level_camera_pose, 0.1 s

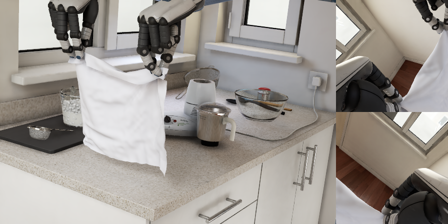R -226 206 1419, 1 100 1, -53 1 -85, 0, tips 21 56 178, 34 72 178, 9 72 179, -15 61 80, -31 59 72. L -8 206 1258, 0 100 0, 89 0 45, 0, tips 21 -55 178, 34 -71 178, 9 -73 179, -14 -61 79, -31 -60 72. Camera 532, 2 24 97, 100 -8 0
R444552605501600501447501415000t500500500i500500500m500500500r500500500l500500500 L498551565500600500589500545000t500500500i500500500m500500500r500500500l500500500

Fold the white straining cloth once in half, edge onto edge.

R439553599500600500447500415000t501515495i499496499m499493496l501500500 L495553559500600500589500545000t501485496i498506498m499507496l501500500
